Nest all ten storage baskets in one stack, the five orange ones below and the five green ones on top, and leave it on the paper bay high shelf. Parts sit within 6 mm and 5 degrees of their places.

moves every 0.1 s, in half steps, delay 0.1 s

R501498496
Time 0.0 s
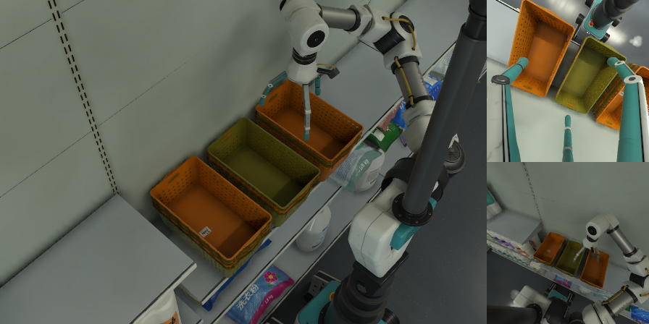C555 R543782495500600498427499432175t500404700i583548700m417548700e611749534

R497500495t500506500i495497500m505497500
R492506492t500512500i490494500m510494500e504496499
R482516483500498500500t500511500i490494500m510494500e499488498
R472524472t500511500i491495500m509495500e493480494
R460540463502496500500t500511500i490495500m510495500e484478492
R449544458t500511500i491495500m509495500e477468486
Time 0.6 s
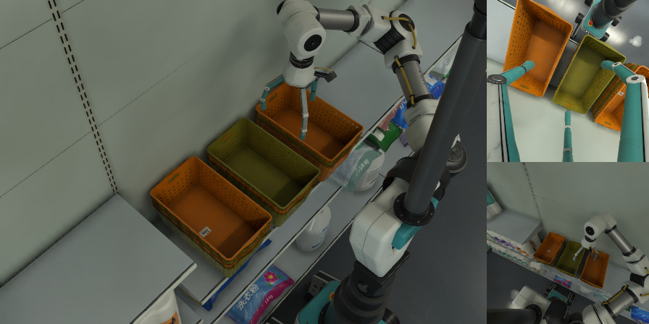C555 R541784493501600498427499431150t500419700i571541700m429541700e610747533

R443558448500496500500t500511500i491495500m509495500e470460480
R435566446500494500500t500505501i494496501m506496501e463456474
R430570451t500517500i478487500m522487500e453466474
R434572450500496502500t500501499i498499499m502499499
R446578453500496502500t500510499i488493499m512493499
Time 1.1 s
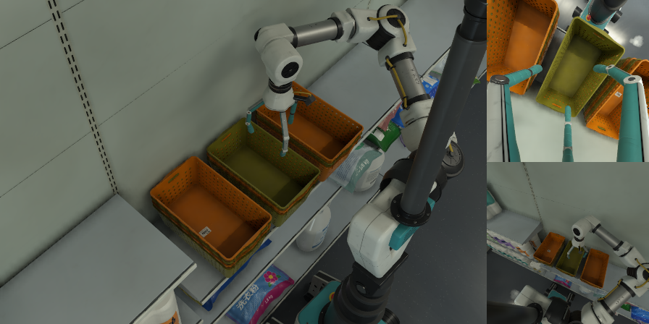C555 R528797483501600499430500429111t500437700i553530701m447530701e601738528

R460584463500496502500t500493499i510506499m490506499
R475584477t500494500
R487580486
R496578491
R498576493
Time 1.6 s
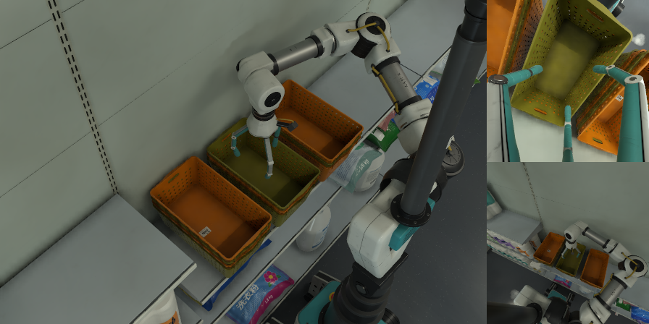C555 R519815476501600499431500427119t500434699i557533699m443533699e591744526

R499576496
R502580499
R502576499
R502570500e500532506
R500554498
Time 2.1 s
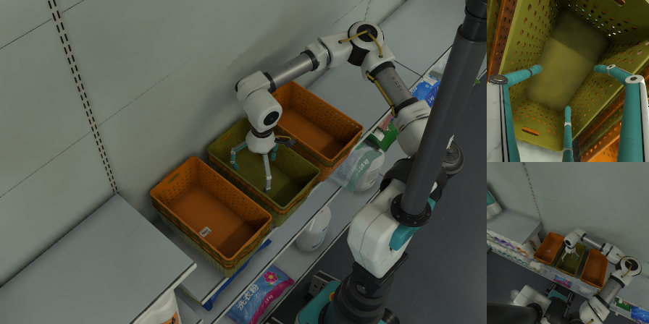C555 R519833476501600498431499427120t500433700i557533699m443533699e589753528

R500538498
R501524496
R499510498
hold
hold
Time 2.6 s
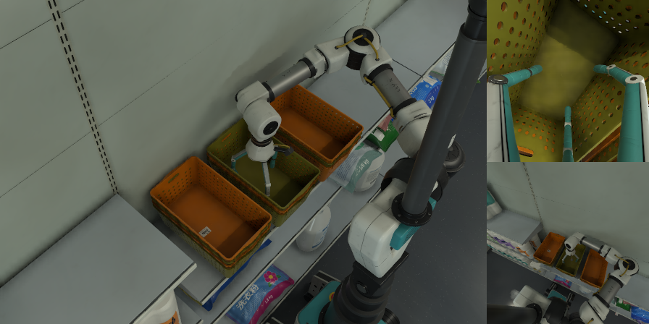C555 R519842476501600498431499427120t500433700i557533699m443533699e589756528

hold
hold
hold
R499496496
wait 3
R501498496t500497500i503501500m497501500
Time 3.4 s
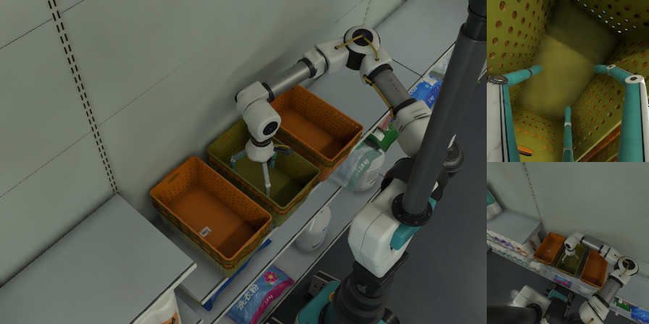C555 R519841476500600498431499427120t500433700i557533699m443533699e588756528

Rt500492500i507504500m493504500
Rt500487500i512507500m488507500
Rt500484500i514508500m486508500
Rt500486500i512507500m488507500
hold
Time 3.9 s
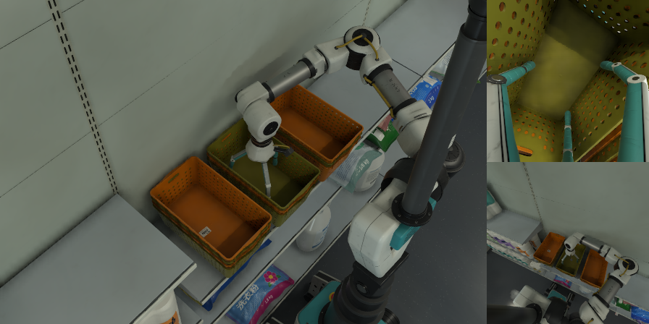C555 R519841476500600498431499427156t500415700i573542699m427542699e588756528

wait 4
Rt500496499i503502500m497502500
Rt500491499i506504500m494504500
Rt500491499
Rt500491499
Rt500491498i503503499m498503499
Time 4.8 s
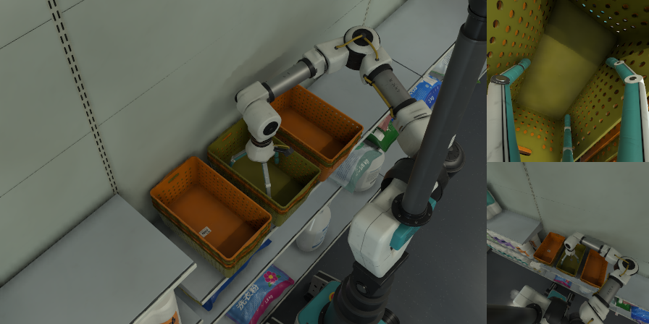C555 R519841476500600498431499427174t500408701i581546700m418546700e588756528

Rt500490497i503504499m497504499
hold
Rt500489496i503505499m497505499
Ri503506498m497506498
Rt500488495i504507498
Rt500487495m496507498
Rt500486494i504508497m496507497
R500498498t500485494m496508497
R500494498i504509497
R500488498t500484493i504509496m496509497
R499480498t500483493i505510496m495509497
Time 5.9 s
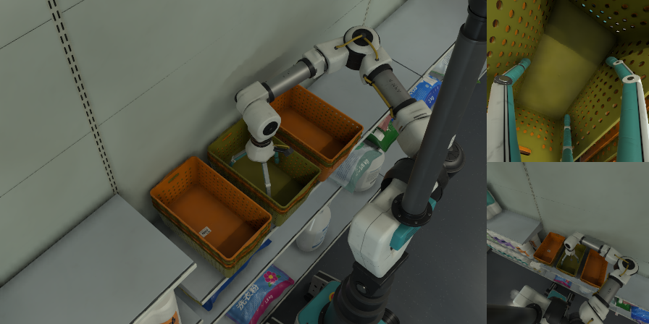C555 R519841476501600499431499427175t500407701i582545701m418545700e588756528

R499474498i505511496m495510497
R499470498t500482493
R499470498t500481492i505512496m495511496
R501470496500500500500m495512496
R501472496t500480492i506513496m495512495
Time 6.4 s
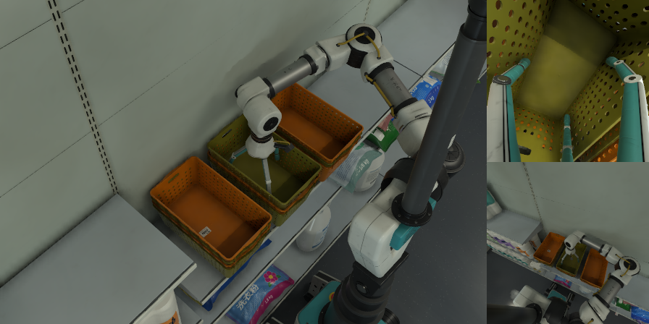C555 R519836476500600498431499427175t500407701i582545700m417545701e589754528

R501476496t500479492m494513495
R499482496t500478491i506514496
R499488496500500500500m494514495
Rt500477490i506515495
Rt500476490i507516494m494515495
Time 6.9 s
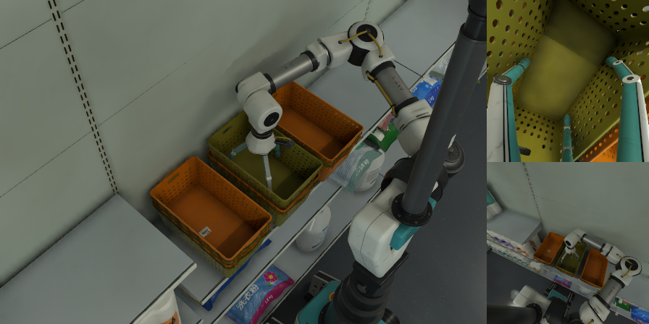C555 R519832475500600498431499427175t500407701i582545701m417545700e589752528

hold
Ri507517494m493516495
R500496498
R500488498i508518493m493517494
R501476496t500475489
R501458494i508518493m493517494
R502440492i508519493m493518494
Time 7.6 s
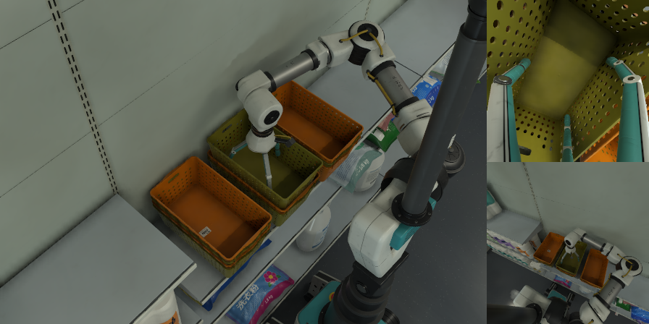C555 R519830475500600498431499427175t500408701i582546700m417546700e590751528

R502422492m492518493
R505406495i509519492
R511394499m492518493
R520392509t500474489m492518493
R539410533m492519493
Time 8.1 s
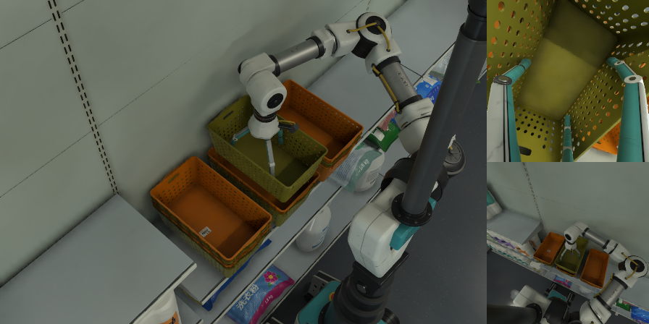C555 R520811475500600498431498427175t500409701i583547700m417547700e592743526

R560438557i509519493
R573468576
R580486584e609512532
R580494584i509519492
R580496582m491519492
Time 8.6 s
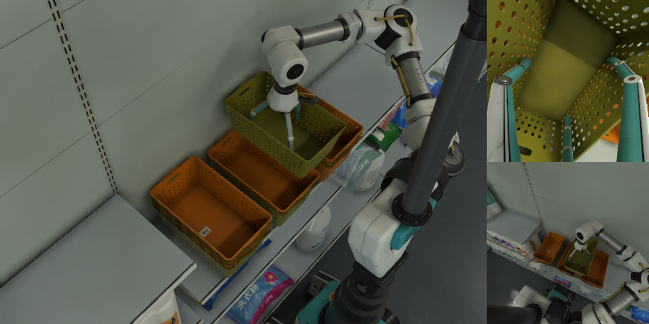C555 R534801490500600498431498427175t500409701i583547700m417547700e609740531

R580496582
R580496584i509520492
R580496584
R578496582
R577496579m491519492
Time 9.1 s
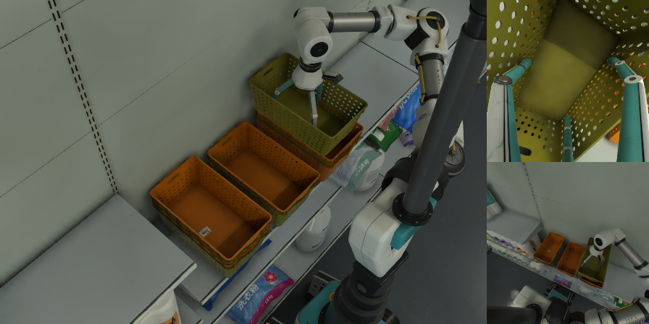C555 R552801509500600497431498427175t500410701i583548699m417548700e633745535

R574496581e593522491
R576498583m491520492
R577498586
R580498584
R580498584
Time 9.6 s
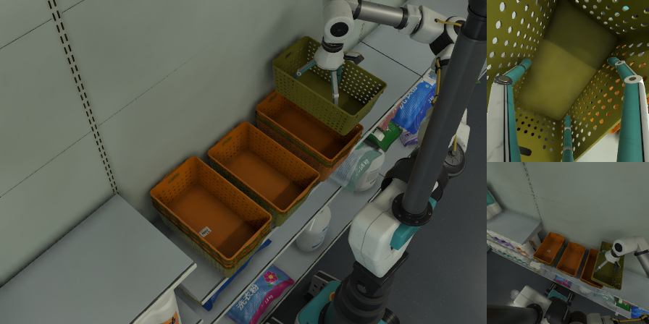C555 R568801528500600497432498427175t500410701i584548699m417548699e653751533

R582498583
R580500582e568520476
R579506580
R573516576i508519493
R558542562
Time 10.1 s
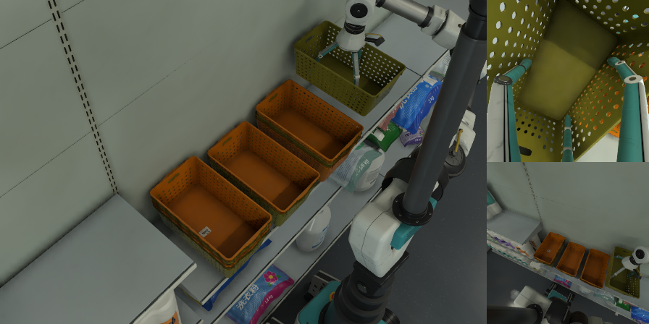C555 R586802547500600497432498427175t500410702i584548699m417548699e668756528

R542566548
R522582526
R511588513
R504590501
R500592498
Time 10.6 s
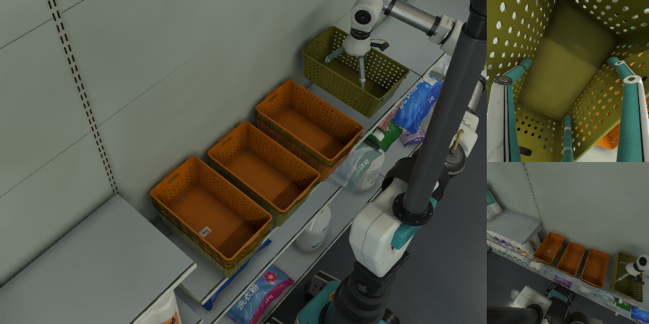C555 R594818556500600497431498427175t500410702i584548700m417548699e676762525

R499590496
R498588500m491520493e507514498
R498582500
R498576500
R499562498i507518493
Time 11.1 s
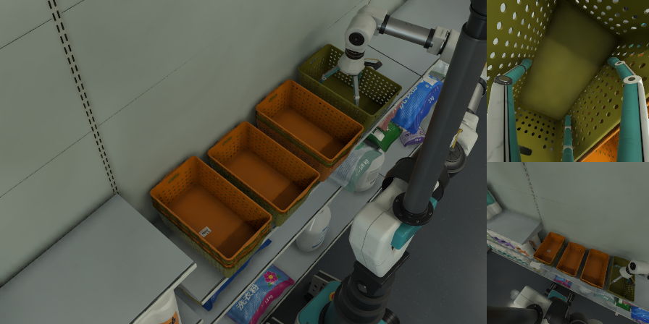C555 R593838556500600498431499427175t500410702i584549700m416548700e677766525

R499548498
R499536496i507518492m491520491
R501530496
R501524496
R501518496
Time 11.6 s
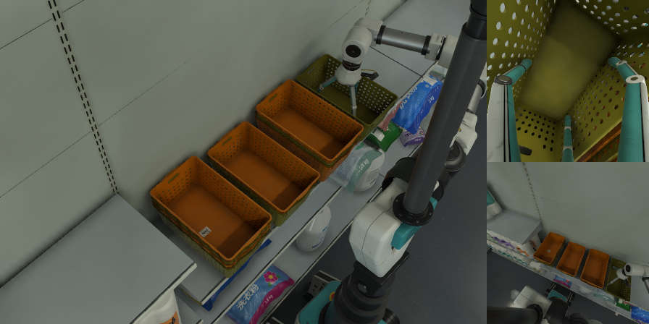C555 R593849556500600498431499427175t500410702i584549699m416548700e677768525

R501510496i506518494
hold
Ri506517494
Ri506517494
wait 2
R499496498i506517495
hold
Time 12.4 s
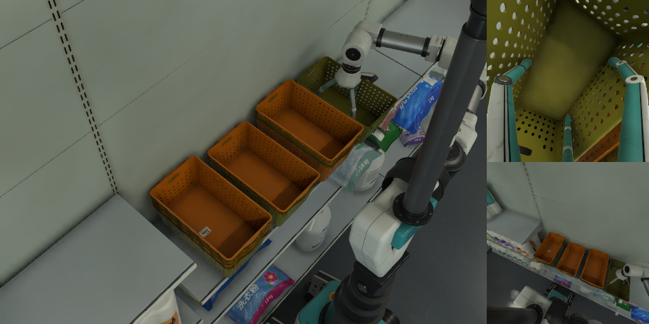C555 R593851556500600498431499427175t500410702i584549699m416548700e677769525

Ri505517495
Rm492519491
hold
hold
R501496496i505517494
Rt500477491i504514495m496515495
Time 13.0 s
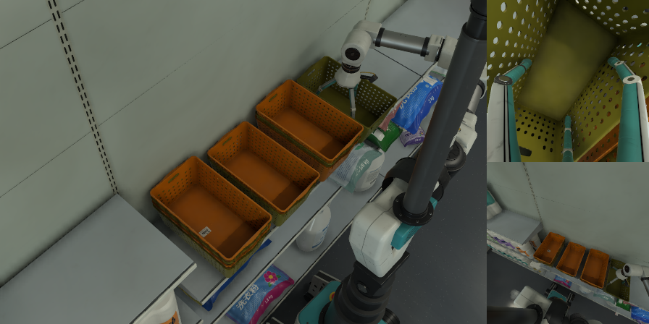C555 R593851556501600498431499427175t500410702i584549700m416548698e677769525

Rt500495496i495501499m506500500
Rt500505497i490495499m513494501
R499496498t500508499i489494501m514492502
Rt500514501i490492500m512491501
Rt500513500i490493500m511492500
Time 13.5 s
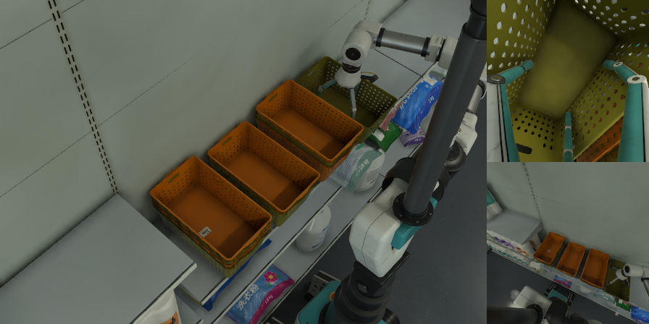C555 R593851556500600498431499427154t500417699i573543700m429541699e677769525

Rt500511500i490494500m504497500
Rt500504500i496497500m504498500
Rt500502500i498498500m504498500
R501494496t500514500i482490501m520488501
R499486496t500505500i493497501m506496501e500496498
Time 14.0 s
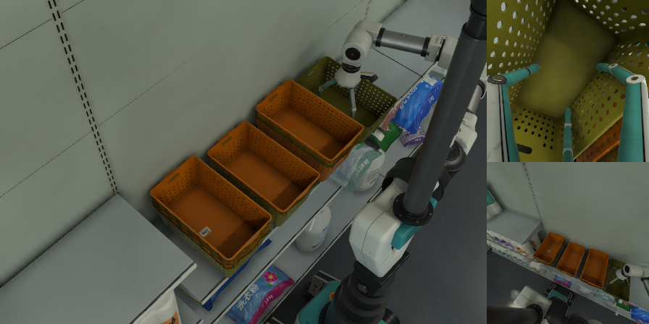C555 R593851556500600498431499427127t500430700i562535699m441534699e677769525

R499476496t500496500i503502500m495503500e503488497
R499464496t500492500i509505499e501480496
R501456496e501472494
R500444498e501464494
R500436498e501456494
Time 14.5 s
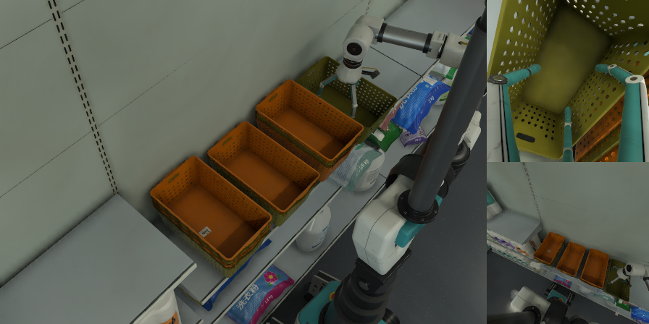C555 R593845556500600498431499427127t500430700i560535700m440535700e677766524

R499430498e501454494
R499432498e501452496
R499444498e501460496
R500452498e501462496
R500450498e501460496
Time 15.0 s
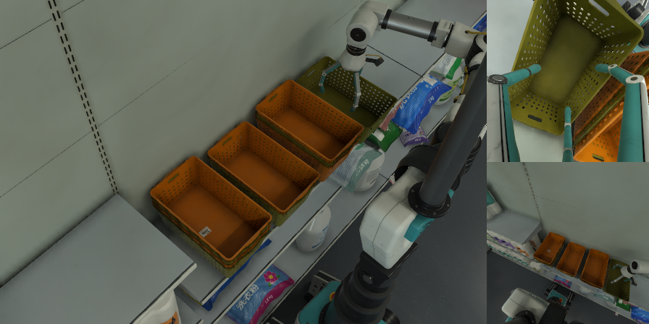C555 R593831556500600498431499427127t500430700i561535699m440535700e677756524

R499448496e501456496
R499446496e501454496
R499446498e501452496
R500444498e503452497
R499448498e503458497
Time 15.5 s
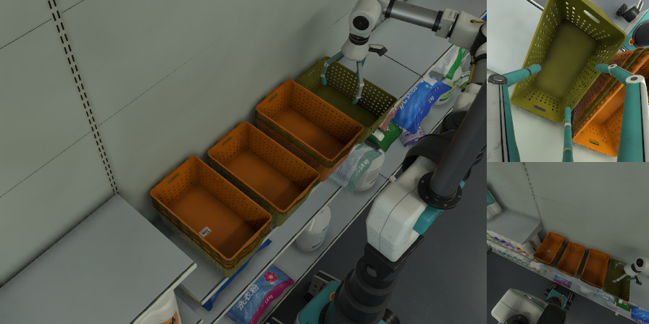C555 R593820556500600498431499427127t500430700i561535699m440535700e677746523

R499450496e503460497
R499448496e501456496
R500444498e503452497
R500444498e503452497
R501442496e500452498
